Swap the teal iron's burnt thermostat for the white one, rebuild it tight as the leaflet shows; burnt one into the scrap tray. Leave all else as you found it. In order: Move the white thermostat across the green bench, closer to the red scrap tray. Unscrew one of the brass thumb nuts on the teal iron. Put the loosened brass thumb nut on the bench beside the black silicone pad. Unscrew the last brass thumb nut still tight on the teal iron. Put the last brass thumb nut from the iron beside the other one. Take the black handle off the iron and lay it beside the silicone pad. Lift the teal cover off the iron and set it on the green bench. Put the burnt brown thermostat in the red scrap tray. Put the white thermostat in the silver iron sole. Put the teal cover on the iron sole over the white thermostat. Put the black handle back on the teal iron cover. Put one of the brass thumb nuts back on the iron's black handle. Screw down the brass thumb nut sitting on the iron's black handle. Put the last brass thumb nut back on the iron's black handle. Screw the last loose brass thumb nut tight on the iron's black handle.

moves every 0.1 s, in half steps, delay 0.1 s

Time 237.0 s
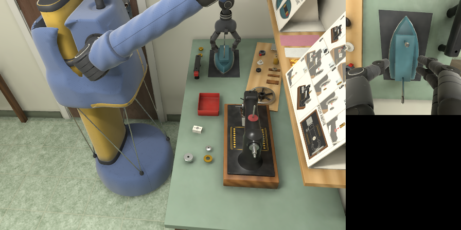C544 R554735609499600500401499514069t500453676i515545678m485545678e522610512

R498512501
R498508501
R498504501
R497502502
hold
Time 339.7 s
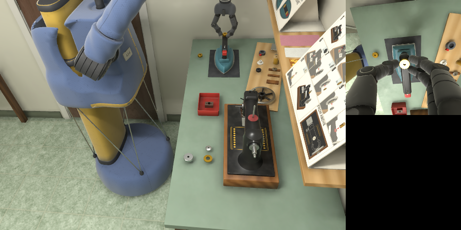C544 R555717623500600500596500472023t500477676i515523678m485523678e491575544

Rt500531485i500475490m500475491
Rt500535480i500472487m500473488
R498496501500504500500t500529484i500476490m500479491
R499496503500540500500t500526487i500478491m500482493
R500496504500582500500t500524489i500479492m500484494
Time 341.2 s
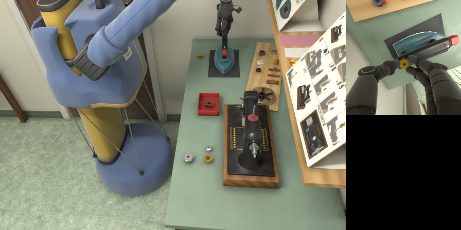C544 R556717624500600501428500430015t500481676i515519677m485517677e512595526

R500496496498602501500m500493497
R498496497497602499500t500514494
R498496497499602498500
R495496496500602500500e524536485
R495496496500602500500t500515494
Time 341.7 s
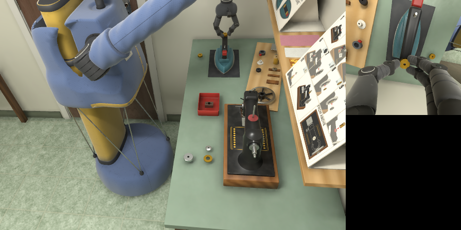C544 R557717623500600500402500518016t500481676i515519678m485518677e519605522

R495496496498602501500m500492497
R494496499498600501500
R494498499500598500500e519532493
R493498500500596500500
R493496500500596500500
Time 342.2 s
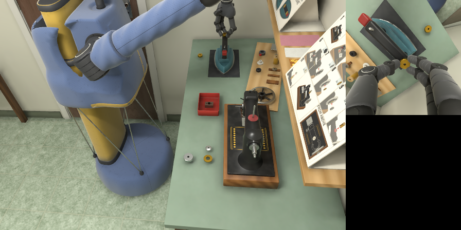C544 R556718622500600500456500590015t500481676i515519678m485518677e524613519

R493498500500596500500e516530495
R492496503500592500500e506510501
R493496504498588501500e495492508
R493496504500586500500e500500504
R493496504500584500500e504510500
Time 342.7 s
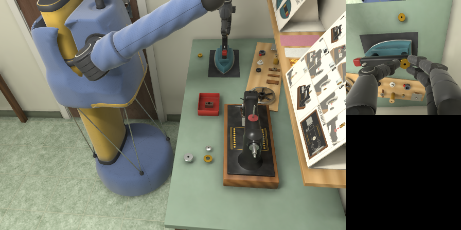C544 R555718622500600500539500592015t500481676i515520678m485518677e525616519

R496496505500586500500e497494502
R494496506500590500500e498496504
R494496506500588500500e507514500
R498496504501558502500e508516497
R498496504500522500500
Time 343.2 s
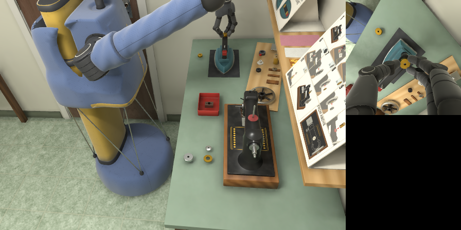C544 R555718623500600500591500542015t500481676i515520678m485518677e526617519

hold
R498496504500500500500
Rt500511496i500490497m500493498
R498494504t500504499i500496499m500497500
R499492503500498500500t500499500i500501500m500501500e492484503
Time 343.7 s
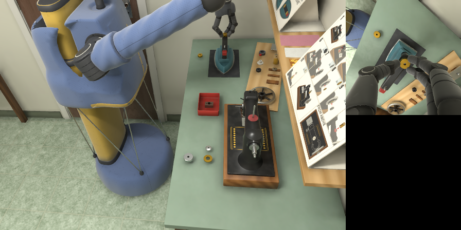C544 R555717623500600500592500540016t500481676i515520678m485519677e526617519

R499492503500486500500t500498500i500502500m500502500e481464507
R497492502500474500500t500498499i500503499m500503499e473450510
R497494502500468500500t500497499i500504499m500504499e470450509
R498494501502464499500t500492500i500507500m500509500
R500496500500442500500t500492501m500509501e483474504
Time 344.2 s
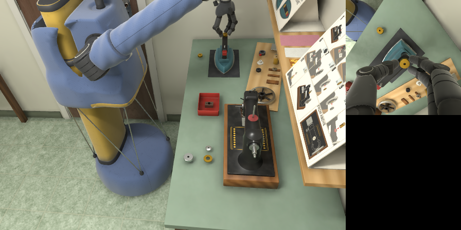C544 R555716623500600500581500559027t500475676i515525677m485524677e520606522

R502496499500418500500m500505501
R500496500500408500500e480468510
R499498498500412500500
R500496500500416500500t500499500
R501498502500412500500
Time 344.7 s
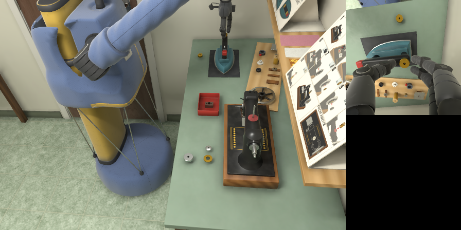C544 R555716622500600500515500599037t500470677i515529678m485529678e514598524

R501498502500406500500
R501498502500400500500
R499496503500396500500
R499498503500396500500e472470520
R501498502500398500500
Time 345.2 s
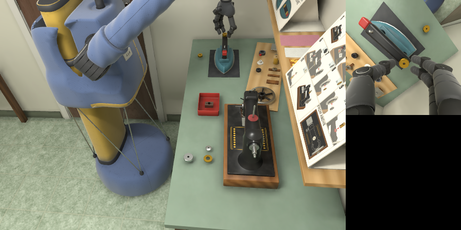C544 R556716623500600500429500571038t500469677i515529678m485529678e508590529

R499496503500396500500e470468524
R498496504502394499500e467466526
R498498504502394499500
R498498501500392500500e467470530
R499498503500390500500
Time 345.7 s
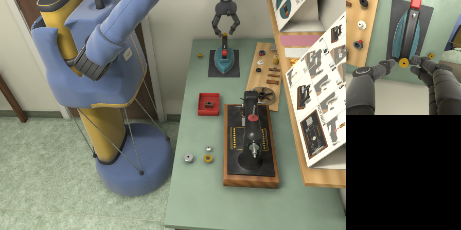C544 R556716623500600499402500480038t500469677i515529678m485529678e498581537

R498496504500396500500e465472534
R497496502500408500500
R497498502500414500500e482488516
R498498501503418501500e495496503
R497498499503418501500e497498502
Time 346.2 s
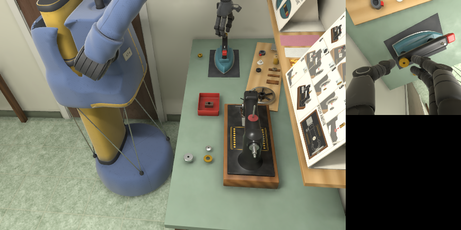C544 R556716624500600500453500412038t500469677i515529678m485529678e491575544

R497498499500418500500e503502498
R496498500500418500500e507504496
R496500500500418500500e511506491
R496500500500418500500
R496500500500418500500e503504501
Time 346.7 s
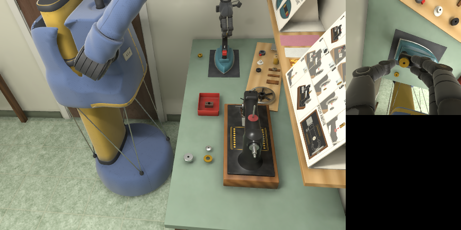C544 R556716624500600500528500404038t500469677i515529678m485529678e491575544

R496498500500418500500e505504497
R497500499500418500500e509506492
R497500499500418500500e501500502
R497500499500418500500e502502499
R497498499500422500500
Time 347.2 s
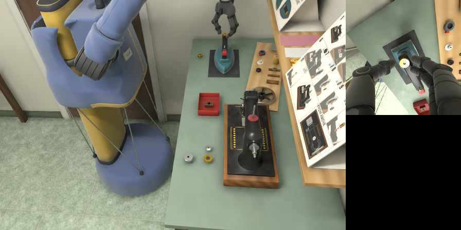C544 R555717623500600500587500450038t500469677i515529678m485529678e491575543

R497500499500448500500
R496502500
R497502502
R498500501500500500500
hold
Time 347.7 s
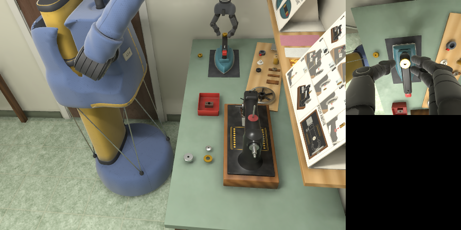C544 R555717623500600500596500472038t500469677i515529678m485529678e490574545

hold
Rt500503500i500497500m500497500
Rt500511500i500490500m500489500
Rt500509498i500494499m500494499
Rt500502500i500499500m500499500
Rt500501500i500499500m500499500
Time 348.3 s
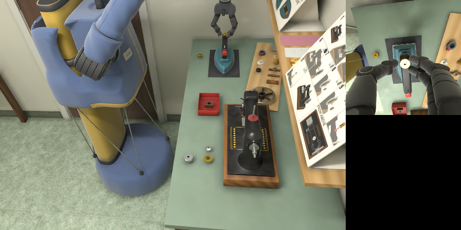C544 R555717623500600500596500472023t500478676i515523678m485523677e490574545

Rt500516494i500487496m500488496
Rt500531485i500475490m500475490
Rt500535481i500470487m500472488
R498496501500506500500t500528485i500476490m500478491
R501496502500540500500t500523489i500479492m500483494
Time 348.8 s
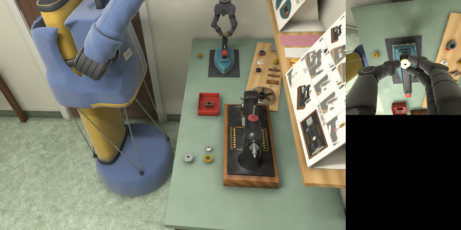C544 R555717623500600500595500470014t500482674i515520677m485518676e490574545

R502496503500580500500t500518492i500483494m500487495
R504496502500602500500t500519492m500486495
R504496502500608500500t500522490i500481493m500484494
R501496502499608498500t500524488i500480492m500483493
R503496501499608498500
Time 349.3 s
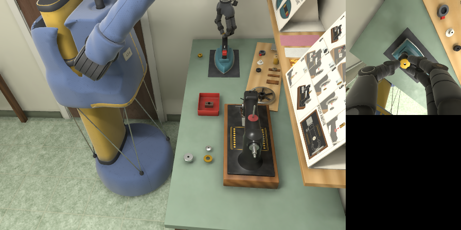C544 R555717624500600500538500408015t500481675i515520677m485518676e500582536

R502496499500608500500t500523489i500481493m500484494
R502496499500608500500i500482493m500485494
R501498497500606500500t500522490e534538479
R501498497497606499500t500521491i500483494m500486495
R501498497498606501500
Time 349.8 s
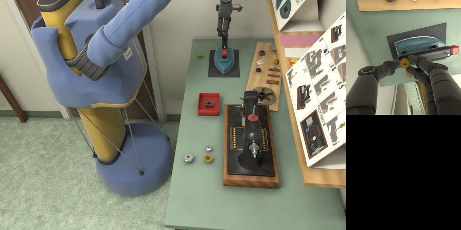C544 R556717624500600500443500418015t500481675i515519677m485517676e509592529

R500498496500604500500t500520491i500484494m500487495
R498498494500602500500t500519491i500485494m500488495
R498498494498602501500t500518492m500489496e525534487
R497498495498602501500i500486495
R495498496498602501500
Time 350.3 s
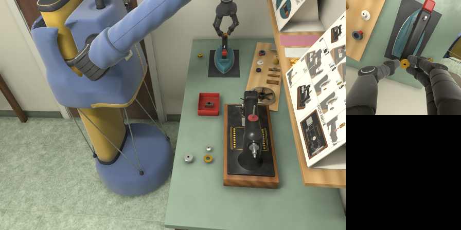C544 R557717623500600500400500500015t500481675i515519677m485518677e517602523

R495498496498602501500
R493498497498600501500e522534491
R493498497500600500500
R493498500500598500500
R493496500498598501500i500487495e516530495
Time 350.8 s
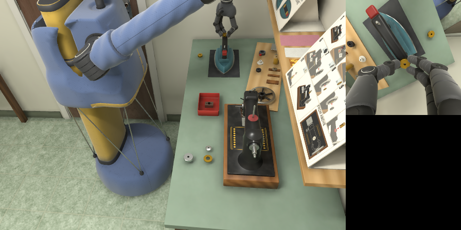C544 R556717622500600501441500580015t500481675i515519677m485518677e523611519

R493496500498596501500
R494498502500596500500t500517493
R494498502500592500500e514526496
R495496503500586500500e498494504
R495498503500588500500t500514494i500489496m500490496e496492505
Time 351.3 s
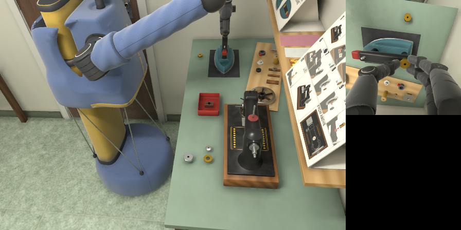C544 R556717622500600500523500597015t500481675i515519677m485519677e525616519

R495498503500594500500t500511496i500492497m500493498
R498498504500594500500m500492497e504508502
R499498503500590500500m500489497e496492505
R498498504500584500500t500514494i500492497m500488496
R498500504501554502500t500516493i500490496m500488495
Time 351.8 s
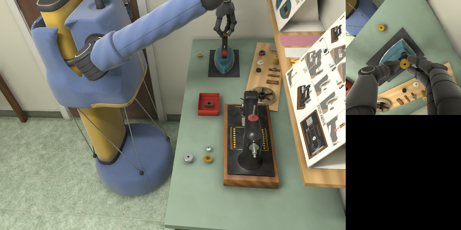C544 R555717623500600500587500549016t500481675i515518677m485520678e526616519

R500500500500522500500i500492497m500487495
Rm500486495
Rt500518492i500491497m500484494
Rt500515494i500493498m500487496e499496498
R500498500t500506498i500497499m500495499e494488502
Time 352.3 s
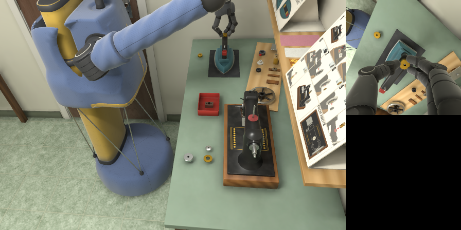C544 R555717623500600500592500540015t500481675i515517676m485520677e526617519

R500496500t500499500i500501500m500501500e491484501
Rt500498500i500502500m500502500e494490499
Rt500497500i500503500m500503500
Rt500497500i500504500m500504500
Rt500490500i500511500m500507500
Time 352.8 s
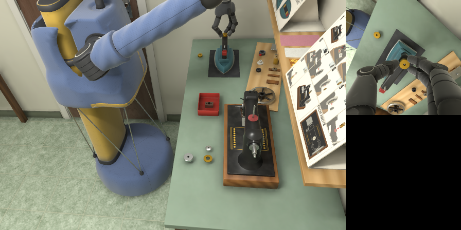C544 R555717623500600500592500540022t500477676i515520677m485524678e525614520

Ri500512501
Rt500494501i500509501
Rt500498501i500503501m500502500
hold
R498498501t500499500e497494502
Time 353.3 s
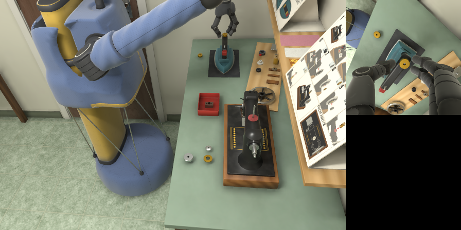C544 R555717623500600500592500540039t500469677i515531678m485530678e524614520

Re490484504
R498496501e489480505
R498494501500498500500e486476504
R494484502500480500500e475460506
R490472499500458500500e473454505
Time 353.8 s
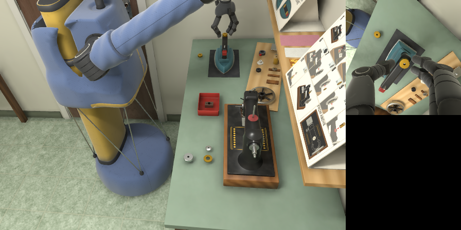C544 R555716623500600500589500545040t500468677i515531678m485530678e520607521

R481470503500446500500e477462501
R472478504500440500500e481470500
R463490505500438500500e481474500
R455494507500434500500e481474500
R443498508501426502500e481474500
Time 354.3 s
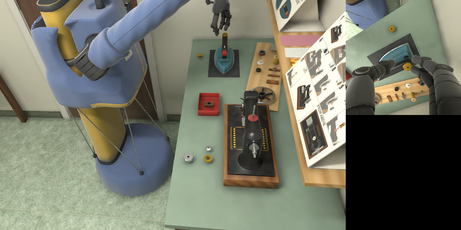C544 R547712624501600500551500586040t500468677i515531678m485530678e514597522

R436498507501416502500e481476500
R433500507500410500500e489486498
R436502507500410500500e488486500
R443510508498408501500e485482507
R450518508498408501500e486482511
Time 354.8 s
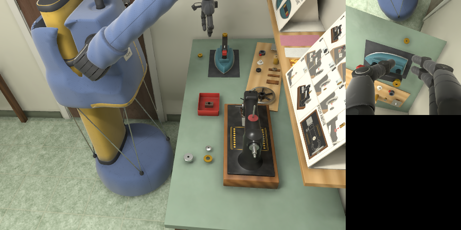C544 R530713625501600500471500596040t500468677i515531678m485530678e509591522

R459526507501408502500e489486512
R467532504501408502500e491488513
R475540502500410500500e495494518
R481546503500408500500e497498521
R485556502500408500500e502504525
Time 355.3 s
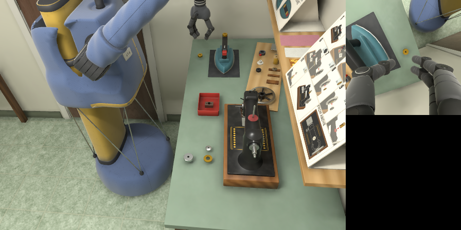C544 R522723626500600500409500540040t500468677i515531678m485530678e506587528

R492560503500412500500e505508527
R497556502500420500500e506510525
R498548501500432500500e506510520
R497534499500450500500e504508514
R497522499500468500500e504504507
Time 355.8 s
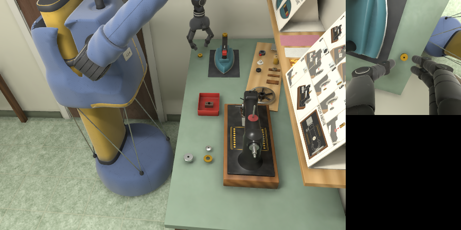C544 R522737626500600499403500474040t500468677i515531678m485530678e506589535

R498512501502482499500e503504505
R498506501502488499500e503502501
R498504501500492500500
R498502501500496500500
R498500501500498500500
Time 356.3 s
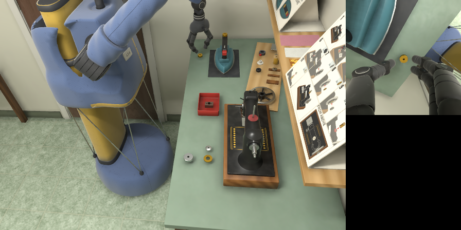C544 R522739626500600500407500463040t500468677i515531678m485530678e507589536

hold
hold
R499506503
R500514507
R500518507
R500516504
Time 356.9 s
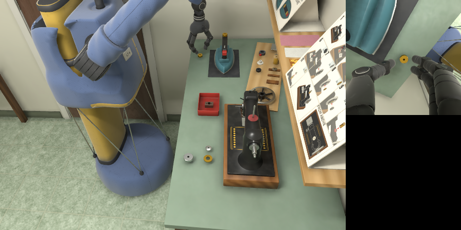C544 R522742627500600500407500463040t500468677i515531678m485530678e508591538

R499520503
R497526502
R496526500
R498522501
R500516500
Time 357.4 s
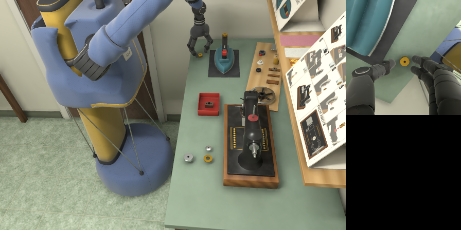C544 R522748627500600500407500463040t500468677i515531678m485530678e511595540

R500510500
R497506499e502502503
R497504499
hold
hold
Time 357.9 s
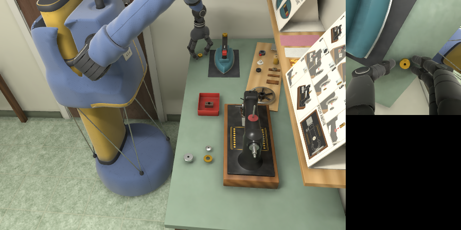C544 R522751627500600500407500463040t500468677i515531678m485530678e512596541

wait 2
Rt500508500i500492500m500492500
Rt500512500i500488500m500489500
Rt500502500i500499500m500499500
R498500501t500516494i500488496m500488496
Rt500530486i500476491m500476491
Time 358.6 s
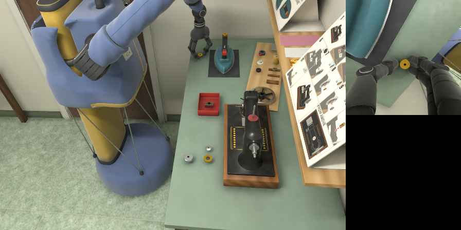C544 R522751627500600500407500463026t500476676i515524678m485524678e512596541

Rt500539479i500468486m500468486
R498492501t500534481
R498482501t500532482i500471487m500474489
R498468501t500530484i500472488m500476490
R498456501t500528485i500474489m500478491
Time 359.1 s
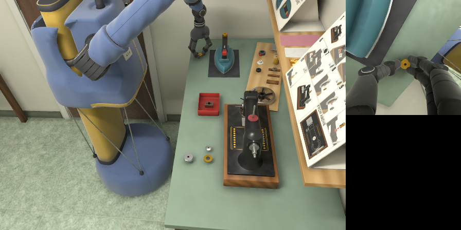C544 R522749627500600500407500463013t500483674i515520677m485517676e510594539

R497452502t500527486i500475489m500479491
R497458502t500526487i500476490m500480491
R498470501t500525488m500480492e486484492
R498484501t500524488i500477490m500481492e492492498
Rt500524489i500477491e499500498
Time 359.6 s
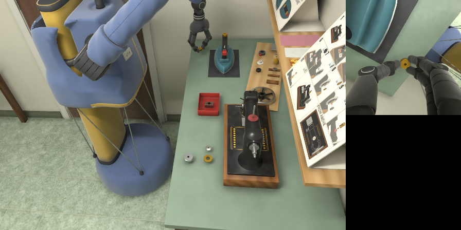C544 R522739627500600500407500463014t500482674i515520677m485518676e506589537

Rt500523489i500478491
Rm500482493
R498488501500492500500
R498472501500478500500
R500454500500462500500
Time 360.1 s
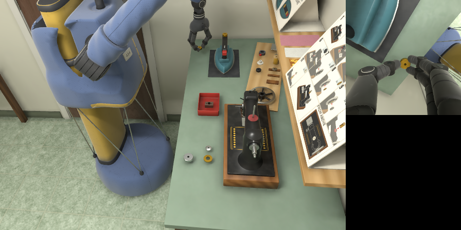C544 R522736627500600500410500456014t500482674i515520677m485518677e505587536

R499438498500446500500t500522490i500479492m500483493e458452494
R499426498500432500500e445442495
R497416499500422500500e436438493
R503414493500416500500e434442490
R510420486500414500500e436446489
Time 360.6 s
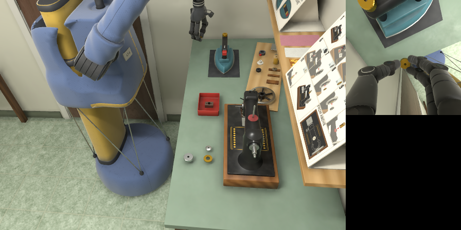C544 R522717626501600500455500411014t500482674i515520677m485518677e489572534

R518432479498414501500e441454490
R524444471498412501500t500521491i500480492m500484494e444460490
R533454462501412502500e450466489
R539462454501412502500
R546474445500412500500t500520491
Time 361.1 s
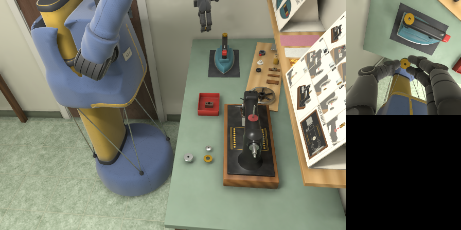C544 R530703618500600500534500406014t500482675i515520677m485518677e474561531

R553486438499414498500
R554492435499418498500t500519492i500481493m500486495e491494486
R550496440500426500500i500482493e520510461
R542500450500440500500t500518492e532518456
R532500461499454498500m500487495e515510479
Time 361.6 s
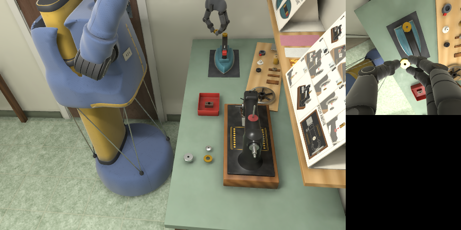C544 R543701601500600501587501451015t500482675i515520677m485518677e474560524

R520498475499466498500i500483493
R512496485497478499500
R509498492497486499500
R507500496499492498500
R503500498499496498500
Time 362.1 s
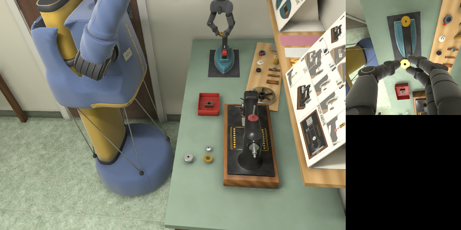C544 R547701597500600500595500470015t500482675i515520677m485518677e473560524

R502498499500496500500
hold
hold
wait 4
R498498504
hold
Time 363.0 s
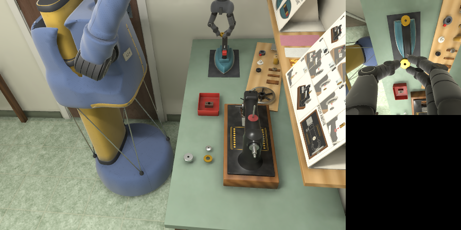C544 R548701596500600500596500471015t500482675i515520677m485518677e473560524

hold
R499496503
hold
R499500503
R498510501
R497520499
